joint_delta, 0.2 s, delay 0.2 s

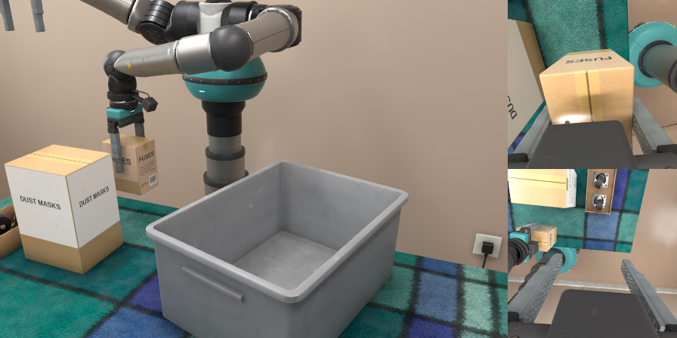R joints 137 54 -109 85 -64 112 -148, 380 -291 1207, 0 0 -100, 0 -100 0, 80. L joints 87 5 -100 98 86 -80 1, 322 -92 893, 0 0 -100, -100 5 0, 70. Torso joints 246. Camera 1144 579 1284, -85 -36 -38, -39 92 -1

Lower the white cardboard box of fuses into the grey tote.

R501498501497501502499500 L581543560544586445520490 T498
